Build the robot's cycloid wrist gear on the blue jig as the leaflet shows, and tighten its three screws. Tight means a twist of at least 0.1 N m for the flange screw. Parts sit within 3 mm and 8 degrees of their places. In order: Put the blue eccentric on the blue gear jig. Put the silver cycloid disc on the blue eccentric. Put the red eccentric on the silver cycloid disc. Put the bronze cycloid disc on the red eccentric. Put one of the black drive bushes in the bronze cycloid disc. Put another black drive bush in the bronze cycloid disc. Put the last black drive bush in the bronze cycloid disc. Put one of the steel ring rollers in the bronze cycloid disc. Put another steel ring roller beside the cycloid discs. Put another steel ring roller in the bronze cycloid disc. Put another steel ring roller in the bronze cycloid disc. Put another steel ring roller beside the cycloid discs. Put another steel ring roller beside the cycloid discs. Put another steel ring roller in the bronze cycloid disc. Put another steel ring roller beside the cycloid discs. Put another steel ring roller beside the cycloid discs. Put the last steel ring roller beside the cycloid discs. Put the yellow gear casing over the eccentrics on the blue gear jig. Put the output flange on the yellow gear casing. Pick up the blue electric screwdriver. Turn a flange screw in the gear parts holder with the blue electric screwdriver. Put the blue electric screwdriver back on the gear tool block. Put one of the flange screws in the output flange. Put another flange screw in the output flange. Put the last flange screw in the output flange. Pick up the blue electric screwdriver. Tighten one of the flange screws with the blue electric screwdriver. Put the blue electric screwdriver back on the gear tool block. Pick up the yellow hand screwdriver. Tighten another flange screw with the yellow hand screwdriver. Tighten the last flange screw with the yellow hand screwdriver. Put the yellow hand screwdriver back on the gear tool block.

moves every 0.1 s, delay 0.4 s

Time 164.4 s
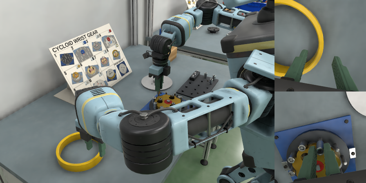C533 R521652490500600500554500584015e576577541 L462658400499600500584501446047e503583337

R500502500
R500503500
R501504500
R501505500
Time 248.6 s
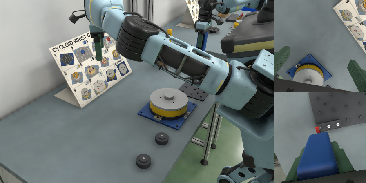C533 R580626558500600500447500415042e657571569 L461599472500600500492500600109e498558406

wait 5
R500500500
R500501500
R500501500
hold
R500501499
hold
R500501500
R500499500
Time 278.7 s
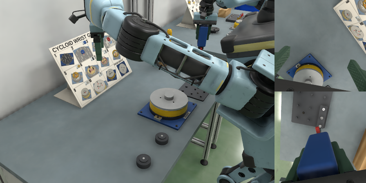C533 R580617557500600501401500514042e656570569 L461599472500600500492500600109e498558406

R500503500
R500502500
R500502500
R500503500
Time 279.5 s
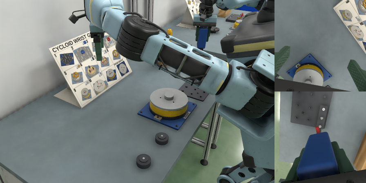C533 R580620558500600501401500514042e656571569 L461599472500600500492500600109e498558406

R501502500
R500502500
R500503500
R500503499
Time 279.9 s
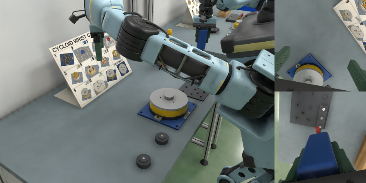C533 R580621558500600501401500514042e657571569 L461599472500600500492500600109e498558406

R500502499
R499502500
R499503500
R500503500
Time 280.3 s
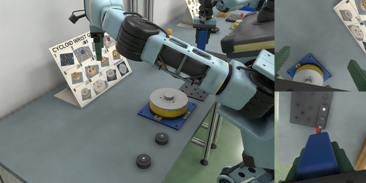C533 R581623558500600501401500514042e657572569 L461599472500600500492500600109e498558406

R501503499
R501503499
R500502500
R500501500
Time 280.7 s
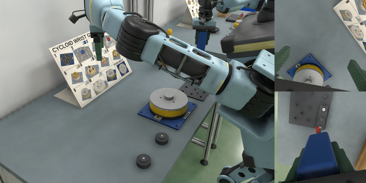C533 R580624558500600501401500514042e656572569 L461599472500600500492500600109e498558406

hold
hold
R500499500
hold
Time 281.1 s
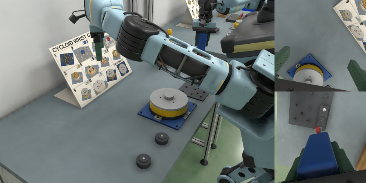C533 R581626558500600501401500514042e657573570 L461599472500600500492500600109e498558406

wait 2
R500500500
R500501500
R500501500
R500501499
hold
R500501500
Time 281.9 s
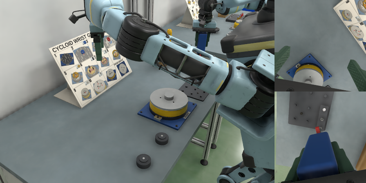C533 R581626558500600501401500514042e657573570 L461599472500600500492500600109e498558406

hold
hold
hold
hold
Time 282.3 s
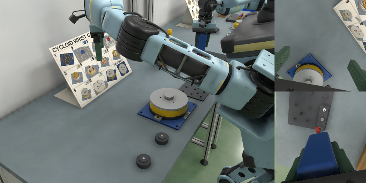C533 R581627558500600501401500514042e657573570 L461599472500600500492500600109e498558406

R500500500
R500499500
hold
hold
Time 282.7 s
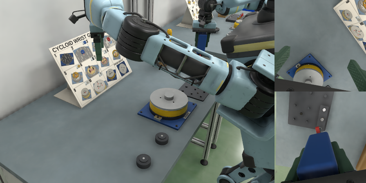C533 R581627558500600501401500514042e657573570 L461599472500600500492500600109e498558406

hold
hold
hold
R500498500
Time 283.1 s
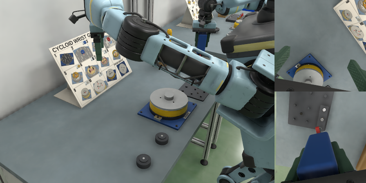C533 R581627558500600501401500514042e657573570 L461599472500600500492500600109e498558406

R500497500
hold
R500498500
R500498499
R499498499
hold
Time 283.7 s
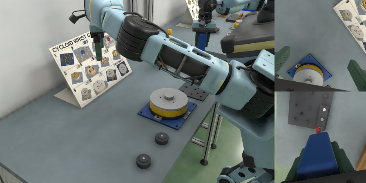C533 R581626558500600501401500514042e657573570 L461599472500600500492500600109e498558406

hold
hold
hold
hold
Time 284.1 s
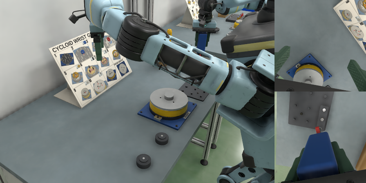C533 R580626557500600501401500514042e656573570 L461599472500600500492500600109e498558406

R500500499
hold
R500501500
R500501500
hold
R501500499
R501501500
R500502500
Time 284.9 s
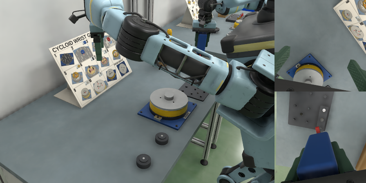C533 R580627557500600501401500514042e656573570 L461599472500600500492500600109e498558406

R500501500
hold
hold
hold
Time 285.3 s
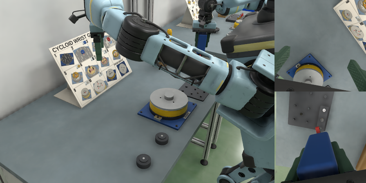C533 R580627557500600501401500514042e657573570 L461599472500600500492500600109e498558406

R500500500
hold
hold
hold
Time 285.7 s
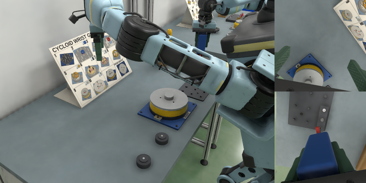C533 R580627557500600501401500514042e656573570 L461599472500600500492500600109e498558406

hold
R500499500
R500498500
hold
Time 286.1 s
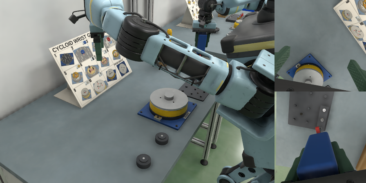C533 R580627557500600501401500514042e656573570 L461599472500600500492500600109e498558406

hold
R499498500
hold
hold
hold
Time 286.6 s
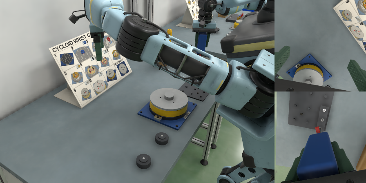C533 R581627557500600501401500514042e656573570 L461599472500600500492500600109e498558406

hold
hold
hold
hold
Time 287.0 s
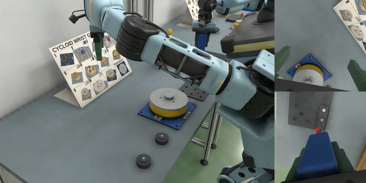C533 R580626557500600501401500514042e656573570 L461599472500600500492500600109e498558406

R500500501
hold
R500501500
R500501500
R500501500
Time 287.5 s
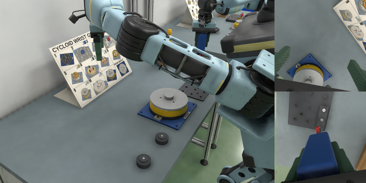C533 R580626557500600501401500514042e656573570 L461599472500600500492500600109e498558406

hold
hold
hold
hold
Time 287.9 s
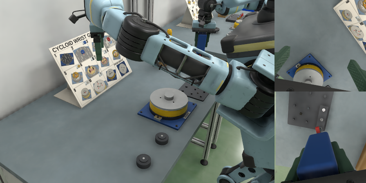C533 R580627558500600501401500514042e656573570 L461599472500600500492500600109e498558406

hold
R500500500
hold
hold
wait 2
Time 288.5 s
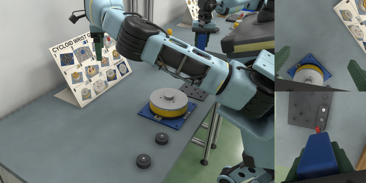C533 R580627558500600501401500514042e656573570 L461599472500600500492500600109e498558406

hold
R500499500
R500498500
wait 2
R500498500
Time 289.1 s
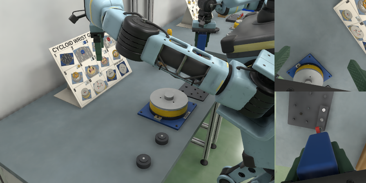C533 R580627558500600501401500514042e656573570 L461599472500600500492500600109e498558406

R500498501
hold
hold
hold
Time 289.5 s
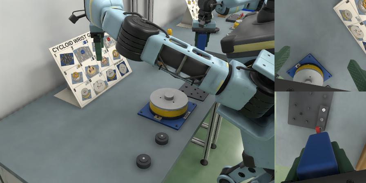C533 R580626558500600501401500514042e656573570 L461599472500600500492500600109e498558406

hold
hold
hold
R500500500
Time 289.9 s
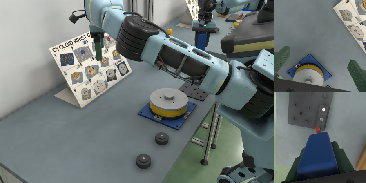C533 R580626558500600501401500514042e656573570 L461599472500600500492500600109e498558406

R500501500
R500501500
R500501500
hold
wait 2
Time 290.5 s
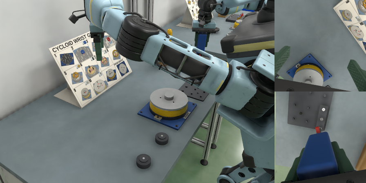C533 R580627558500600501401500514042e656573570 L461599472500600500492500600109e498558406

hold
hold
hold
R500500500
